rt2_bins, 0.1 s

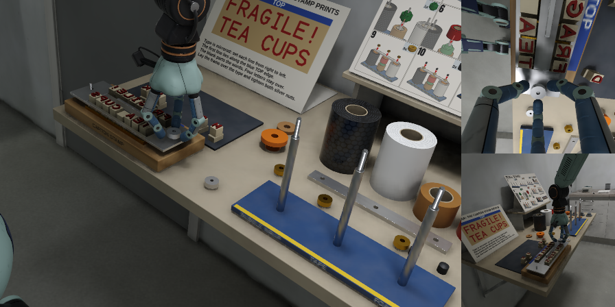R 362 -99 67, 0 0 -100, 93 -37 0, 34, tips 0 -25 146, 22 12 146, -21 12 146. Base. Camera -232 -695 589, 66 50 -56, 66 -74 11

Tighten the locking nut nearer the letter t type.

0 128 128 128 128 128 171 194 128 128 128 128 128 128 128 128 128 128 128 128
